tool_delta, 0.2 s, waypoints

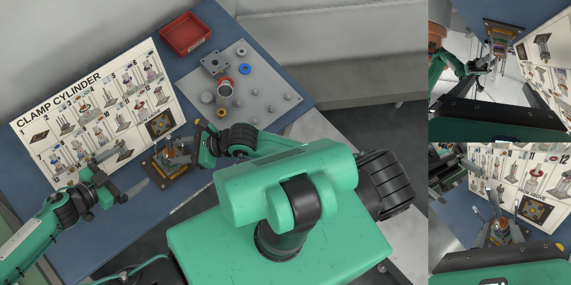R -50 1350 602, -82 57 8, 10 -1 99, 41. L -167 1298 536, 72 21 66, -67 0 74, 110. Base. Camera 1436, 4 91 42, 100 -4 0

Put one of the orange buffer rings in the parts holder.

R505500507499499500500 L500500500499501499500 B500500500
